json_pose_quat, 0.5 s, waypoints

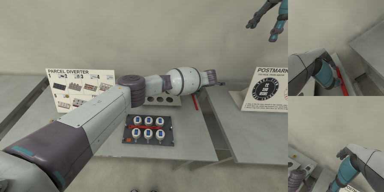R 669 -466 491, 0 0 -100, 100 0 0, 119, tips 21 -14 152, 30 130 154, 6 130 155. L 740 -358 38, 0 0 -100, -100 1 0, 19, tips 21 -31 153, 23 -86 155, 9 -54 93. Base. Head 3 50. Camera 145 4 661, 64 3 -77, 4 -100 0
{"right": {"position": [0.669, -0.466, 0.491], "rotation": [0.002, 0.707, 0.707, 0.001], "gripper": 0.119, "thumb": [0.021, -0.014, 0.152], "index": [0.030, 0.130, 0.154], "middle": [0.006, 0.130, 0.155]}, "left": {"position": [0.740, -0.358, 0.038], "rotation": [0.001, 0.703, -0.712, 0.000], "gripper": 0.019, "thumb": [0.021, -0.031, 0.153], "index": [0.023, -0.086, 0.155], "middle": [0.009, -0.054, 0.093]}, "base": [0.000, 0.000, 0.000], "head": [0.045, 0.873]}

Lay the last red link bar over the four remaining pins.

{"left": {"position": [0.739, -0.358, 0.026], "rotation": [0.001, 0.703, -0.711, 0.002], "index": [0.022, -0.085, 0.154]}}
